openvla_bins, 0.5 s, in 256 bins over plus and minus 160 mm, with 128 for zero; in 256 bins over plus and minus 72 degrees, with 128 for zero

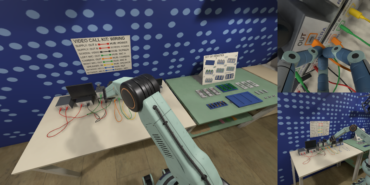R -232 28 840, -17 8 98, 14 99 -5, 1, tips 0 -10 147, 7 3 143, -8 3 143. Base. Head -14 44. Camera 731, 0 -72 -69

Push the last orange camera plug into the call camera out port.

127 126 130 128 128 128 0 128 128 128 128 128 128 128 128 128 128 128 128 128 128
